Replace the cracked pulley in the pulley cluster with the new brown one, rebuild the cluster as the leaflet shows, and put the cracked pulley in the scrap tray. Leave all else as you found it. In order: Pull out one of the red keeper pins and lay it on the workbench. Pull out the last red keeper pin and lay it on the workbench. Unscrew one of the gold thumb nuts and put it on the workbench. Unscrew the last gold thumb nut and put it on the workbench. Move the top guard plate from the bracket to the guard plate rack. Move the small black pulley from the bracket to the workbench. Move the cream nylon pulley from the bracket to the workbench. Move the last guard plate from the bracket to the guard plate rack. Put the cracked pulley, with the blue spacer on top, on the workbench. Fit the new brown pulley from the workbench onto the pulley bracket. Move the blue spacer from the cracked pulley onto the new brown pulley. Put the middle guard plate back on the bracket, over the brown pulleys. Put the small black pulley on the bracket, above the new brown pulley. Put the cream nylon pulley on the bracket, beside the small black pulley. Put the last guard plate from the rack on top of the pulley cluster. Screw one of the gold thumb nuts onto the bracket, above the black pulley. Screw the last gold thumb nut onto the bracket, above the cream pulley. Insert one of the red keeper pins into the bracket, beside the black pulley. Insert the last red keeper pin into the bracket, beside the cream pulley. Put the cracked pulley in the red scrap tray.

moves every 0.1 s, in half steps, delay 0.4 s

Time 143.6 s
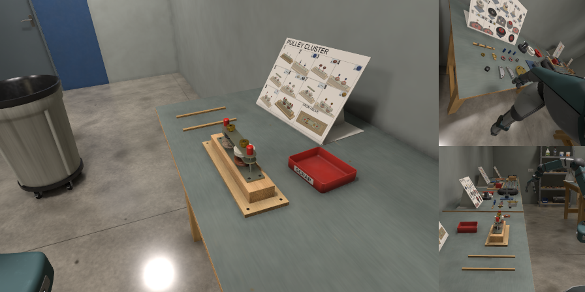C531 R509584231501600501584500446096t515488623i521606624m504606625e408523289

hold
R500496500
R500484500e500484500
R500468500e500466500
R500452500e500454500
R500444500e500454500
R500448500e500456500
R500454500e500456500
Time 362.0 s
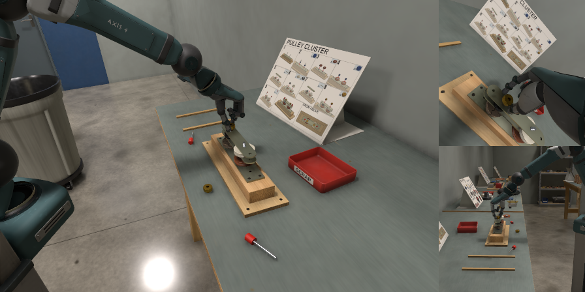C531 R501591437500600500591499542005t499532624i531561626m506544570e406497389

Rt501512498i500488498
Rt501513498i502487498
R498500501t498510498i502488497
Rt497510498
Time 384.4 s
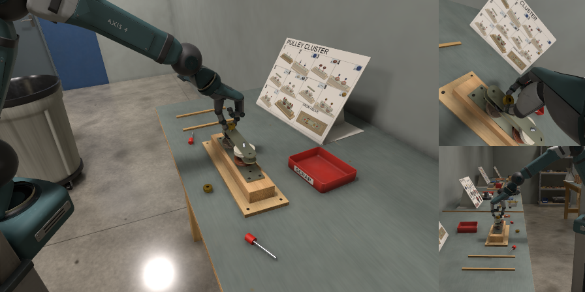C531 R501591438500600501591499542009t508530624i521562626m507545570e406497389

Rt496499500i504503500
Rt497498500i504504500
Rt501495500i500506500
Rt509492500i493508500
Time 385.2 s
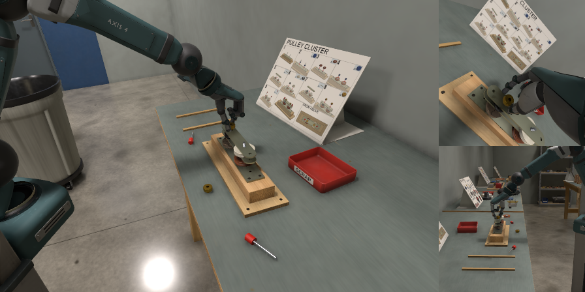C531 R501591437500600500591499542007t500531624i531562625m507545570e406497389

Rt502513498i501487498
Rt498512497i501487497
Ri502489497
Rt497511497i503489497
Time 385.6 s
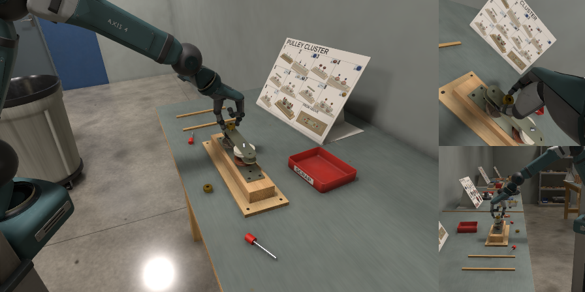C531 R501591437500600501591499542015t516526624i516567626m507545570e406497389

Rt498511498i504488497
Rt497512498
Rt497513498i503488497
Rt498514497i503488496
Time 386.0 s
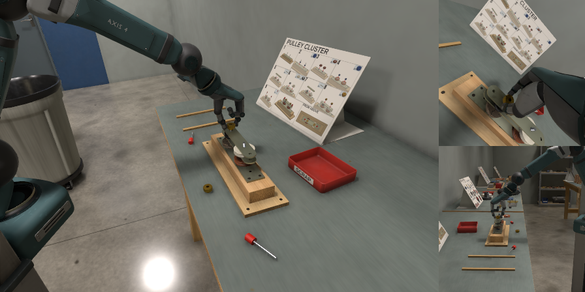C531 R501591437500600501591499542010t515529624i516564626m507545570e406497389

Rt499514497i503488496
hold
Rt498502500i503499500
Rt497499500i503502500
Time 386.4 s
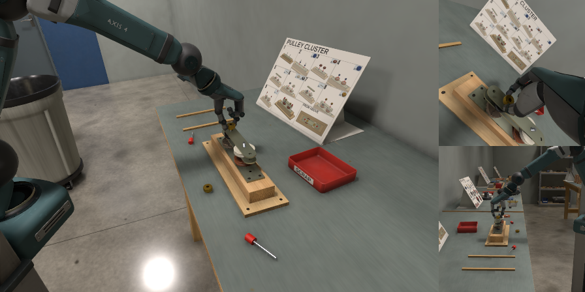C531 R501591438500600501591499542009t509529625i521562626m507545570e406497389

Rt497497500i504504500
Rt499497500i501505500
Rt505495500i496506500
Rt510495500i490505500
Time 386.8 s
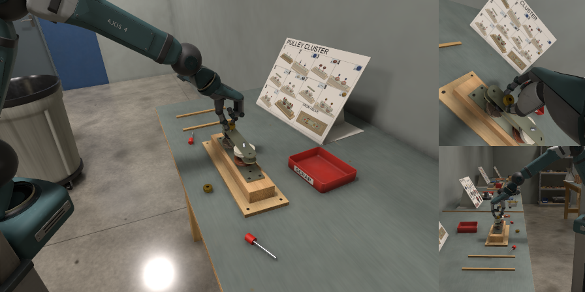C531 R501591437500600500591499542006t504531624i526560625m507545570e406497389

Rt513496500i488504500
Rt510500500i491500500
Rt506505499i496494499
Rt502511498i500488498
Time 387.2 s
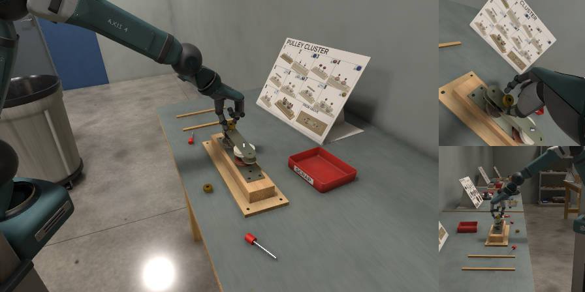C531 R501591437500600501591499542014t507526624i524567625m507545570e406497389

Rt500513498i501487498
Rt497511498
Ri502489498
Ri502489497
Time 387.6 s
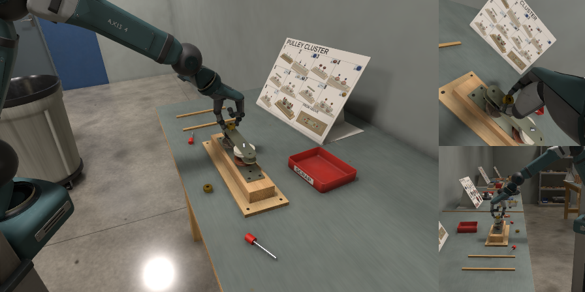C531 R501591437500600501591499542013t517527624i516565625m507545570e406497389

hold
Ri502489497
Rt499511497
Ri502489497
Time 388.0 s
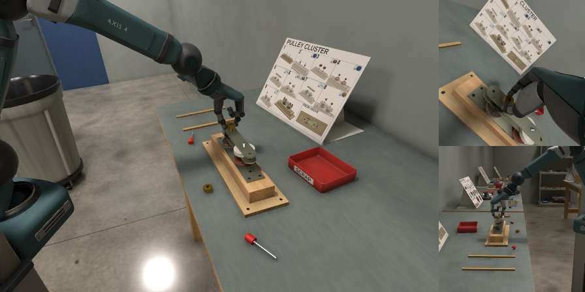C531 R501591438500600501591499542010t515529624i516564626m507545570e406497389

hold
hold
Rt502508498i501492497
Rt501501499i501499499
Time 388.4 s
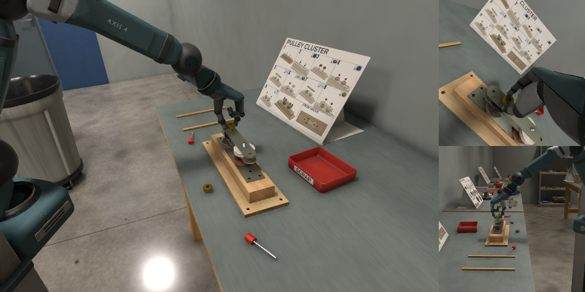C531 R501591438500600501591499542010t513529624i517564626m507545570e406497389

Rt500496500i501505500
Rt500496500
hold
Rt502498500i499501500
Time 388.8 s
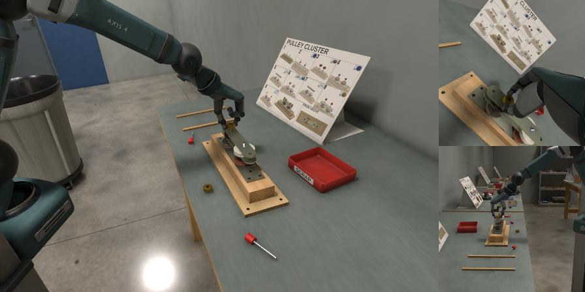C531 R501591438500600501591499542011t513528624i518564626m507545570e406497389

Ri498501500
Rt499500500i501500500
Rt499500500i500501500m500500502
Rt501500500i498501500m499499504
hold
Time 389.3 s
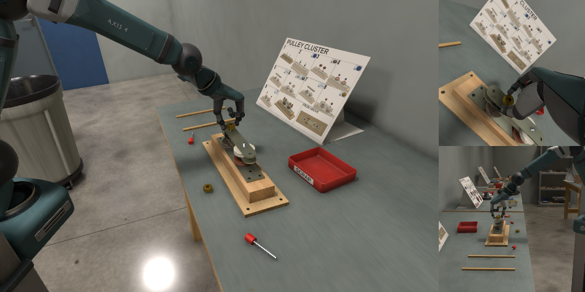C531 R501591437500600500591499542017t514524624i517568626m507545570e406497389

Rt502505500i498495499
Rm500500501
Rt500504500i500495500
Rt500499500i500499500
Rt500503499i500497499
Rt500506498i500495498m500500497
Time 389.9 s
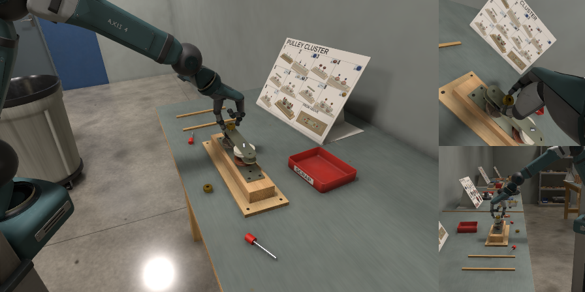C531 R501591437500600501591499542016t515525624i516569626m506543574e406497389

Rt500505499i500497499
Ri500496499m500500497
Rm500500497
Rt500505499i501496499m500500497
Rm500500497
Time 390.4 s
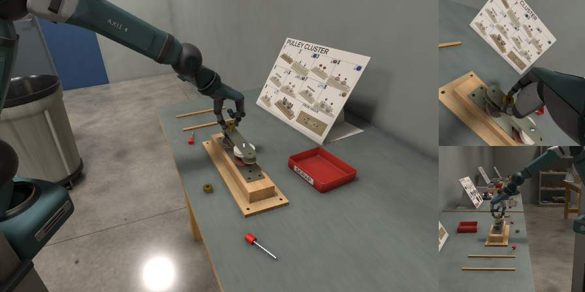C531 R501591437500600501591499542011t515528624i515565625m506544574e406497389

Ri501495499m500500497
R502498499m500500497
R502496499t500506499m500500497
hold
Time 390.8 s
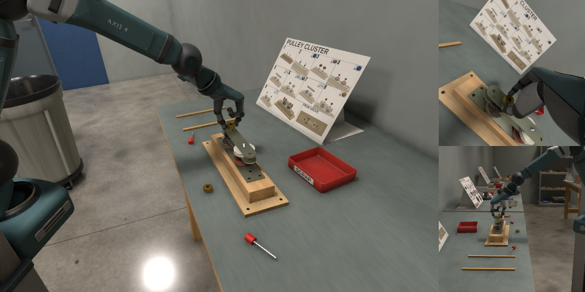C531 R501591437500600501591499542011t515528624i515565625m506544570e406497389

R500496500i500495499m500501498
R501496502t501507499i501494499
Rt501508498m500501498
R500498500i501493498
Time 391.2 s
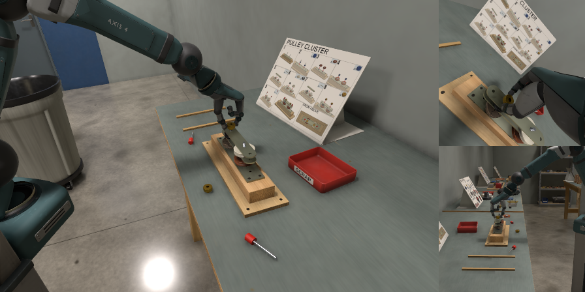C531 R501591437500600500591500542011t515528624i516564625m506544566e406497389

hold
R500496500
R500498500
hold
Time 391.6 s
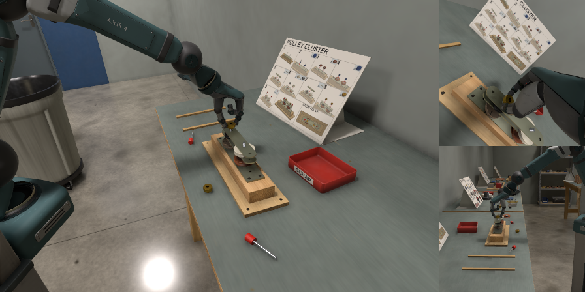C531 R502590438500600500591499542011t515528624i516564625m506545564e406497389

hold
R500480500
R498462501498500501500
R486456499498498501500
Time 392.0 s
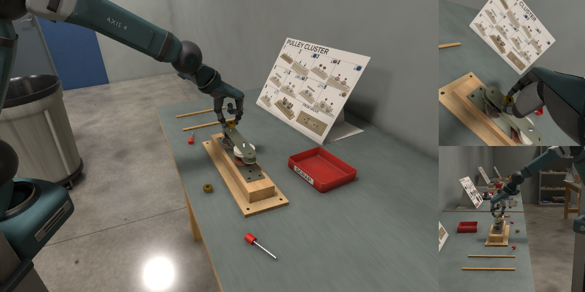C531 R502590437500600501591499542011t515529624i516564625m506545563e406497389

R470466499
R451488498500496500500
R438508495500496500500
R431520495500496500500
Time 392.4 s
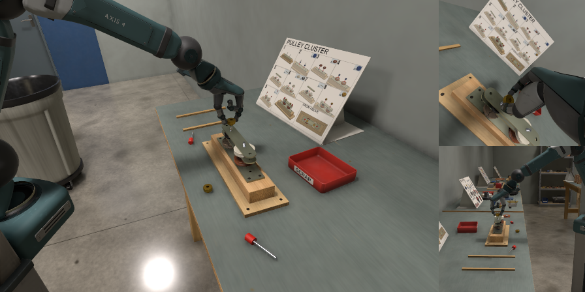C531 R501586437500600500591500542011t515529624i516564625m506545563e404496388

R429524496501494502500
R431534495499494503500t501508498i501492498
R436548492498494501500
R451562495
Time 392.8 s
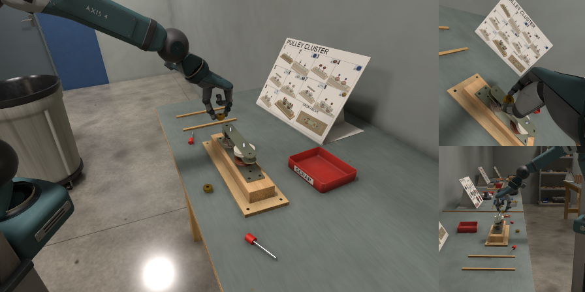C531 R491584436500600500589500545011t515529624i516564625m506545563e394492384

R467572498501498502500
R478574498
R485570497
R489564497
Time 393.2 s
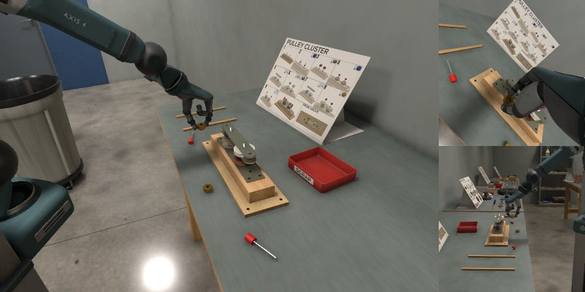C531 R477592435500600500588500548011t515529624i516564625m506545563e389491382

R492564498
R496556500
R498546501
R500526500
